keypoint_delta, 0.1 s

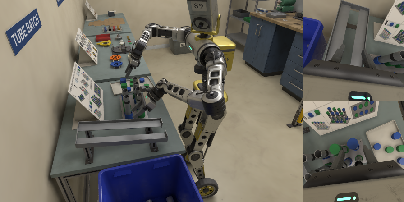R -188 631 1283, -50 87 -7, -13 0 99, 56. L -114 665 892, -75 65 -15, -19 0 98, 53. Base. Camera 1665, -2 55 83, 100 4 0

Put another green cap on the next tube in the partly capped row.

R505521555497502508506501509 L500500500 B500500500
